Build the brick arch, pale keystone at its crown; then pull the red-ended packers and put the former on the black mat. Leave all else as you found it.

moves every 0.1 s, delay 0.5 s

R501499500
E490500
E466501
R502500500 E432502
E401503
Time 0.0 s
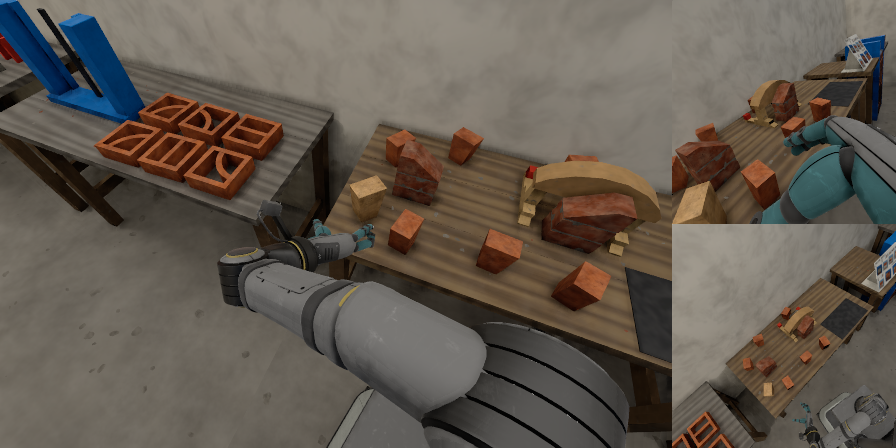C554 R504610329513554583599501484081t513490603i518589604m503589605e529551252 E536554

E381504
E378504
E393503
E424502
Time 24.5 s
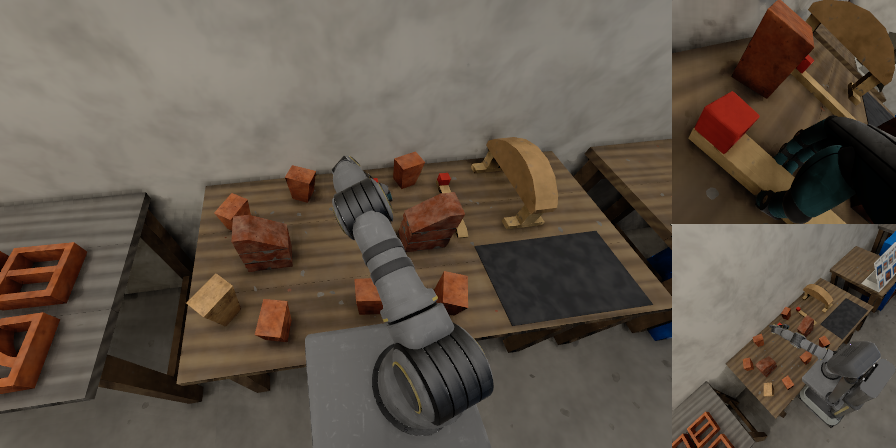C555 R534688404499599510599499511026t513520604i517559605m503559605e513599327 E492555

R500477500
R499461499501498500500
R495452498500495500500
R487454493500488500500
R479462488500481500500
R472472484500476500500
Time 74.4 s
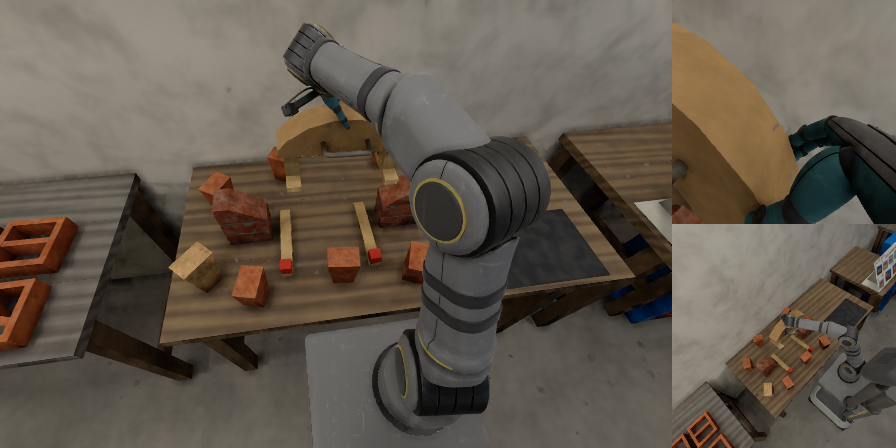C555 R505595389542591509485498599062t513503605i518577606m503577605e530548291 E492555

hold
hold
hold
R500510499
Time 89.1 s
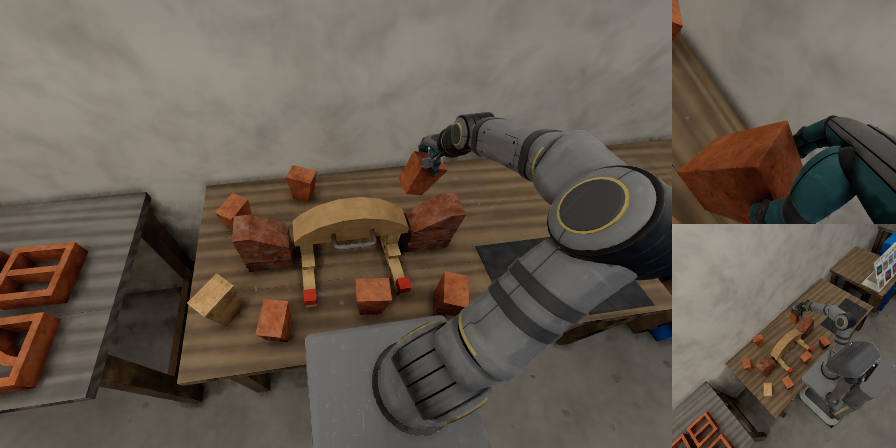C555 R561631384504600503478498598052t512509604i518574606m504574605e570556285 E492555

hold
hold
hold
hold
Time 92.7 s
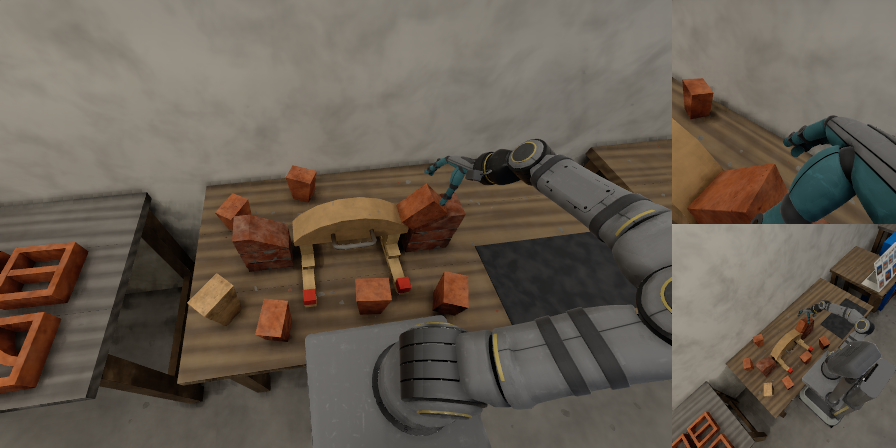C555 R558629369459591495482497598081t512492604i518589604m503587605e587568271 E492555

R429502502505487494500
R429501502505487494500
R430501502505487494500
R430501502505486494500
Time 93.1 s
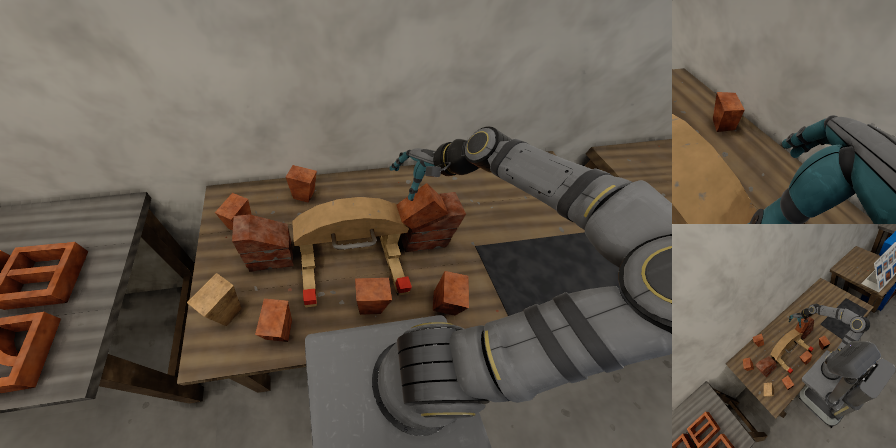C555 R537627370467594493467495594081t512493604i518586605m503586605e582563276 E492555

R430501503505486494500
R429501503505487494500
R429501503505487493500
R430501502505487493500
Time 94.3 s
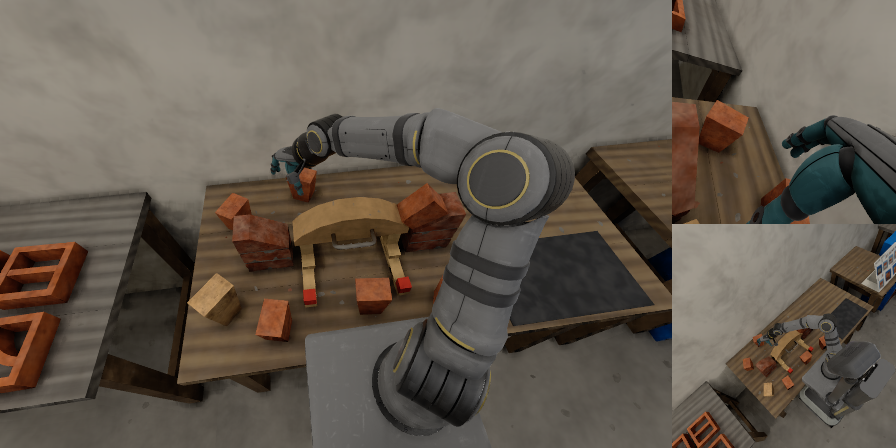C555 R466629372491600499426494567080t512493604i518586605m503586605e544556306 E492555

R445531516505489494500
R456542520504491495500
R467548522503493497500
R480547517502495498500
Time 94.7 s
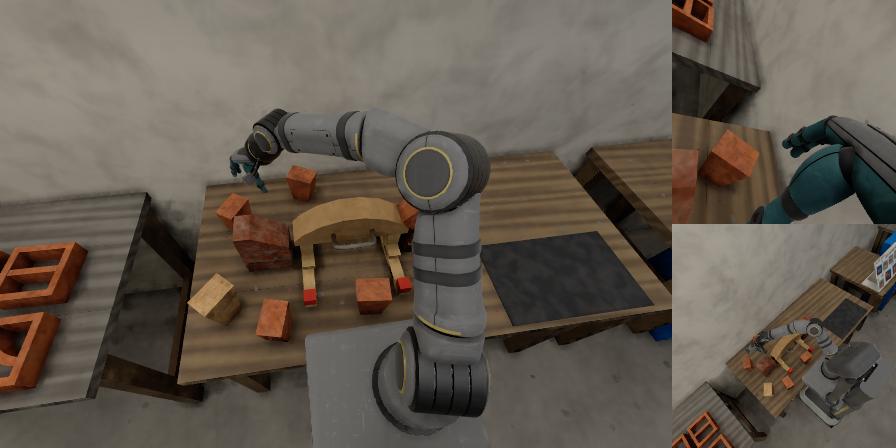C555 R446630373497600503417496556080t512493604i518586605m503586605e533562313 E492555

R491539512
R498526506
hold
hold
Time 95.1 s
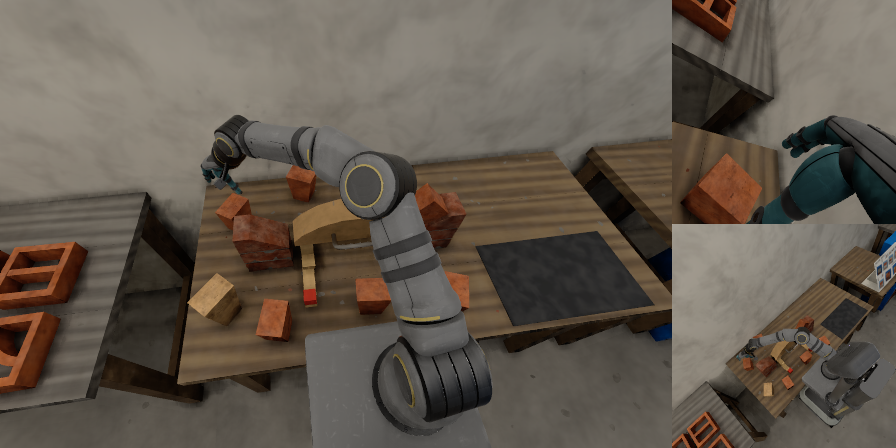C555 R427642379504600507410500544080t512493604i518586605m503586605e513581321 E492555

hold
hold
hold
R501499500
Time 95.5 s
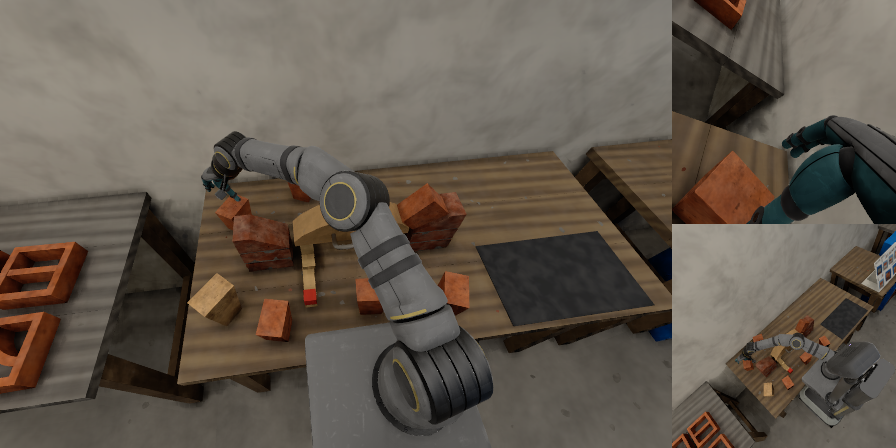C555 R424652382505600509409501542080t512493604i518586605m503586605e509589323 E492555

hold
R501498500
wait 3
R502511501
R502524501
R503536502
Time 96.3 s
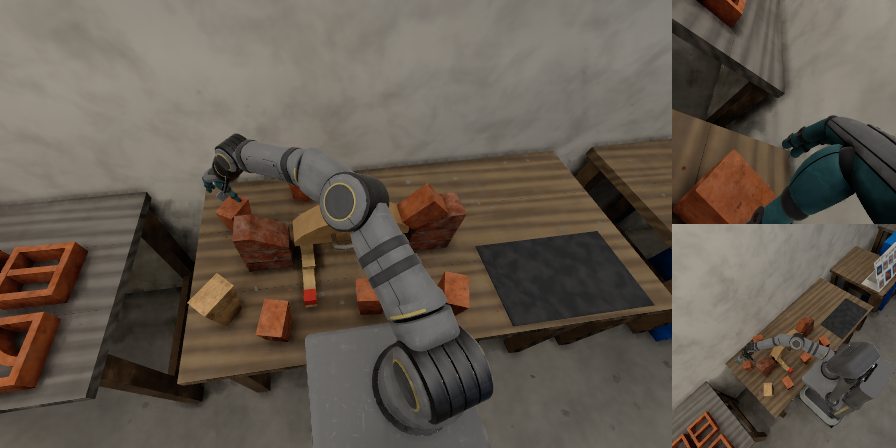C555 R424653382504600509409500542080t512493604i518586605m503586605e509589323 E492555

R502540502501500500500
R503538502
R503533502
R502522501
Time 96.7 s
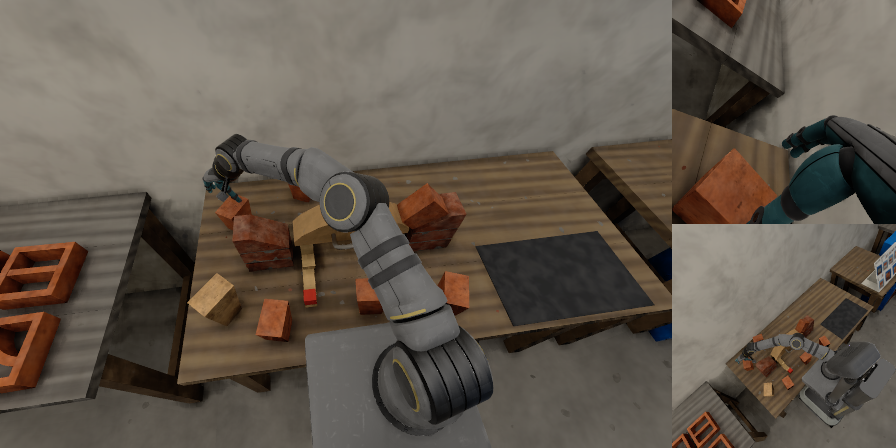C555 R425655382505600509409500542080t512493604i518586605m503586605e508590323 E492555

hold
hold
hold
hold
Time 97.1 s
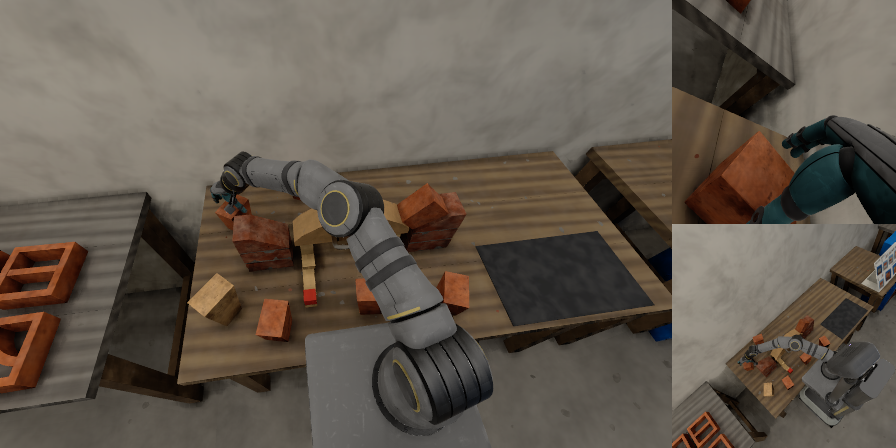C555 R425667383505599509409500542080t512493604i518586605m503586605e507595324 E492555

Rt500502500i500498500m500497500
Rt500507500i500492500m500492500
Rt500511500i500489500m500488500
Rt500510500i500489500m500488500
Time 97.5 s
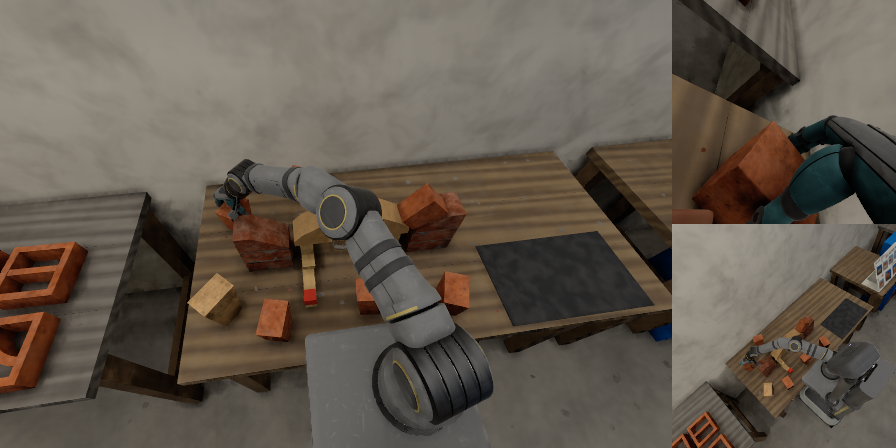C555 R425671383505599510409500542080t512493604i518586605m503586605e507598324 E492555

Rt500507499i500489500m500488500
Rt500509500i500489500m500488500
Rt500499500i500501500m500500499
Rt501513500i500494500m500497499
Rt502527497i499486499m500493499
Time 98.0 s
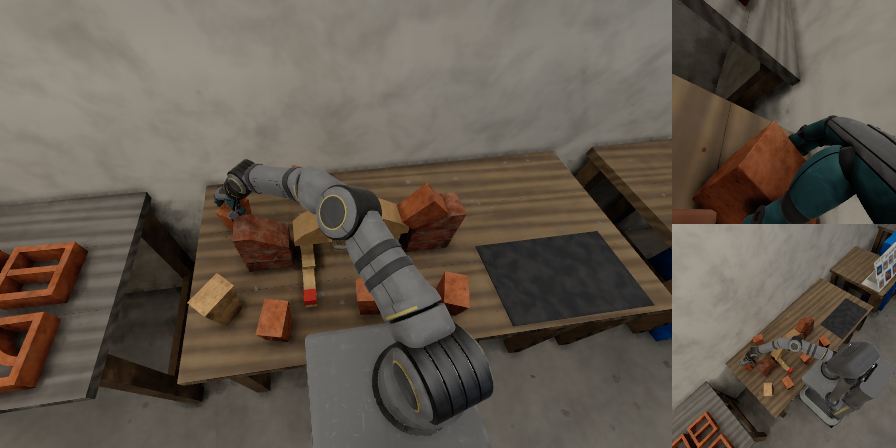C555 R425671383505599510409500542059t513503605i518575605m503575605e507598324 E492555

Rt502535493i499479497m500488498
Ri499479497
Rt502534492i499477496m500486497
hold
hold
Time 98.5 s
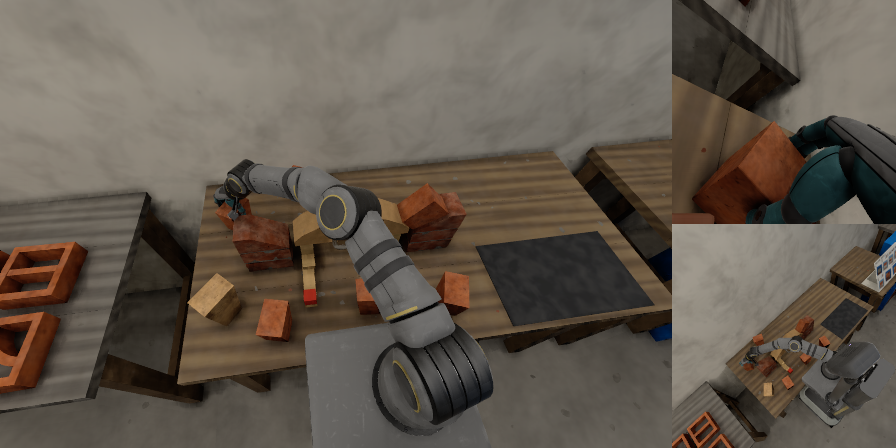C555 R425671383505599510409500542053t513506605i518571606m503572605e507598324 E492555

R501499501500501500500
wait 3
R501486500
R502472499501501499500
R504454496503505497500
R506439492505509494500e499453485
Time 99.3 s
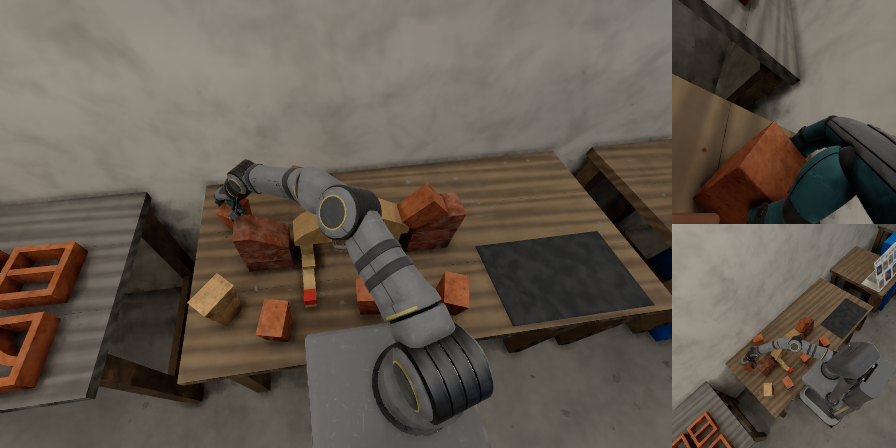C555 R425671383505599510410500543052t512507605i517571606m503571605e507598324 E492555

R508432489507513491500e495449477
R509430488508515489500e492452472
R510430487509517487500e489458469
R511431486510518487500
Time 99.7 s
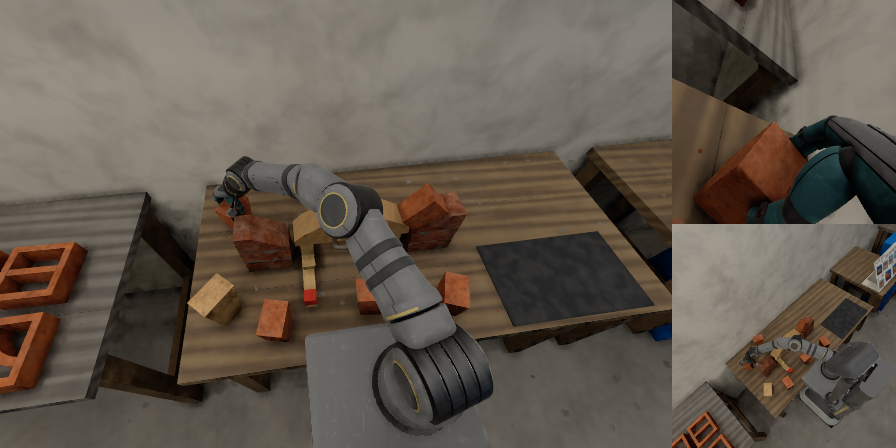C555 R426665382506599510410501544052t513507605i517571606m503571605e508593323 E492555

R514433484511519485500
R517438481512521484500
R521449477513523483500
R526463474514524482500
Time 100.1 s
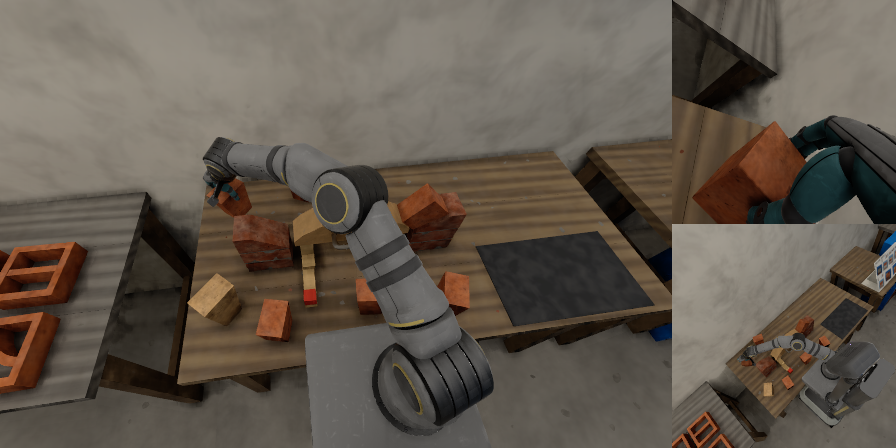C555 R428647380517597516417505555052t513507605i517571606m503571605e507581318 E492555

R531481471514525481500t499534492i500477496
R535496469514525480500
R537510468514526480500
R538520467514525480500
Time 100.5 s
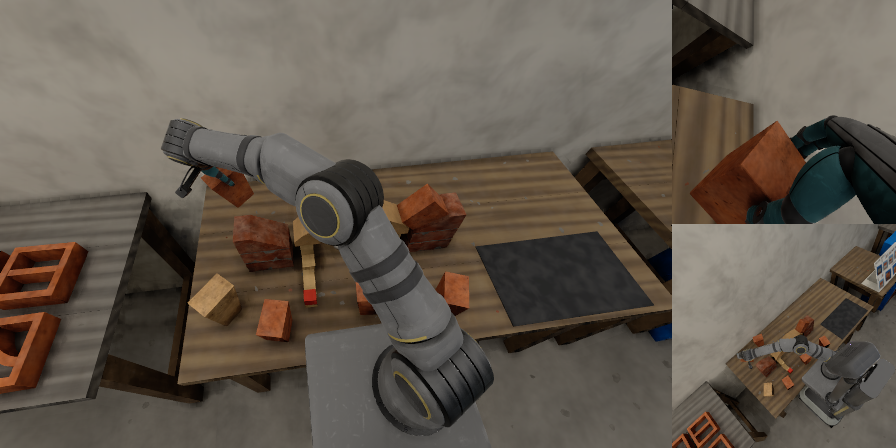C555 R433627375536591521432510573052t514507605i517571606m503571605e503570308 E492555

R537529470513523482500
R533535474512520484500
R524536483508514488500
R514532490
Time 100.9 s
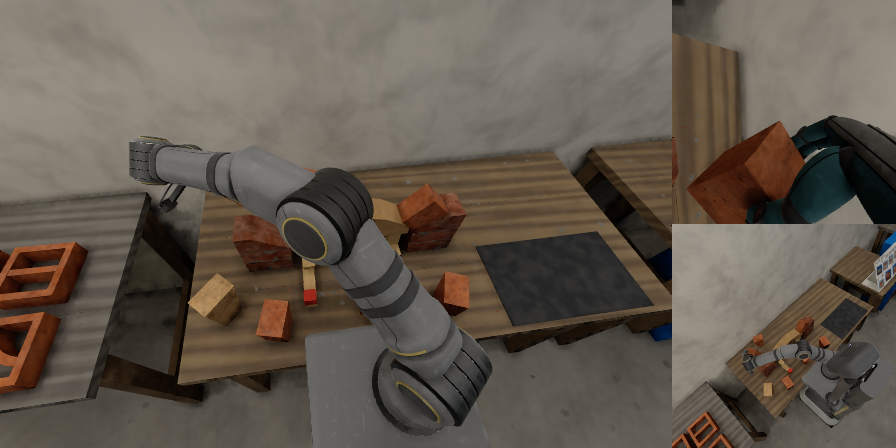C555 R444622366559578521457509590052t514507605i518571606m503571605e499566299 E492555

R507521496
hold
Rt498534492m501487497
hold
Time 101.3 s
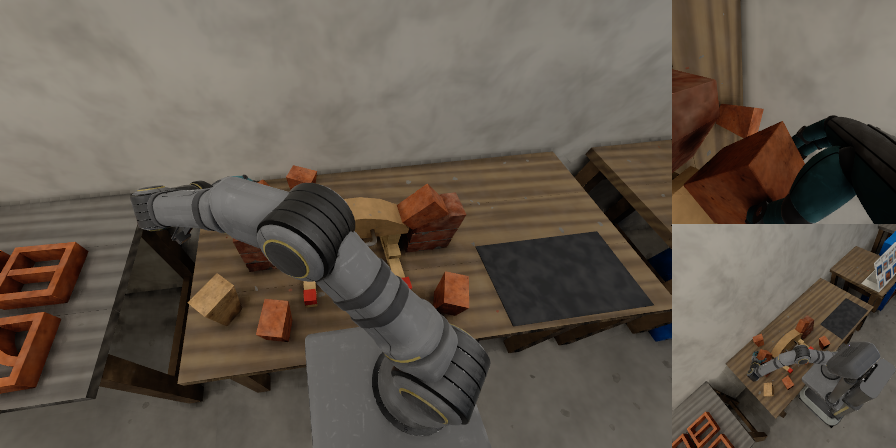C555 R456631356577563513481502598052t514507605i518571606m503571605e494568295 E492555

hold
R501500500501500496500
R500502500501499492500
R500504499501499487500
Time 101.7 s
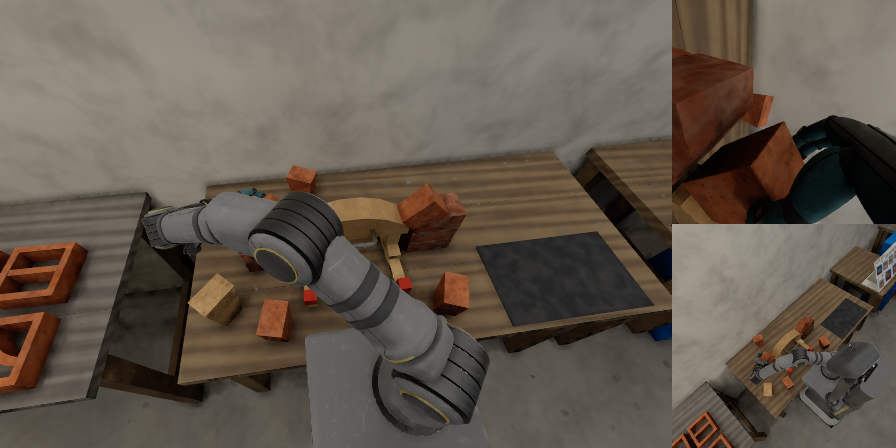C555 R458638354580559511486500599052t514507605i518571606m503571605e490572295 E492555

R500506499501498485500
R500508499502498485500
R500509499502498487500
R501511500501499491500
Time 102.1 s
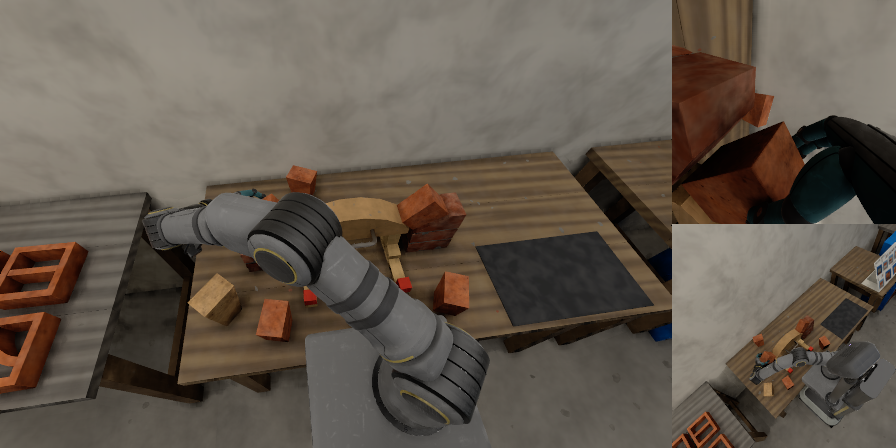C555 R458639354582556512485500599052t513507605i518571606m504571605e489573295 E492555

R502511500
R502510500
R502508500500500499500
R502505500
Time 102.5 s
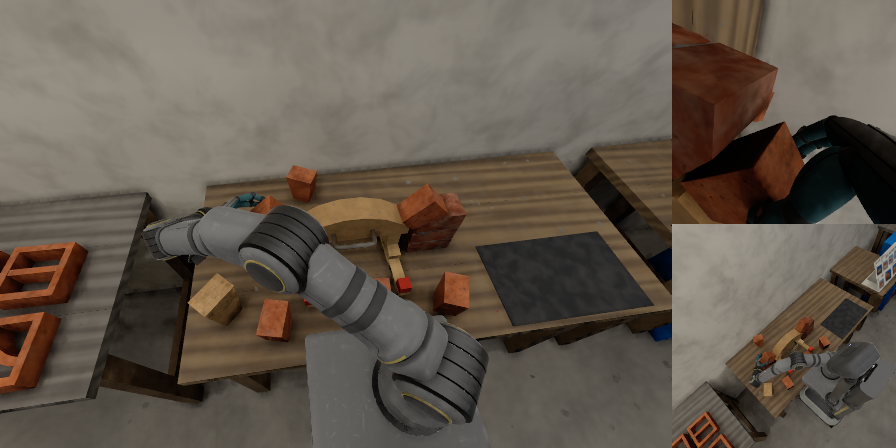C555 R458641354589542514484501599052t513507605i518571606m504571605e485580295 E492555

hold
hold
hold
hold
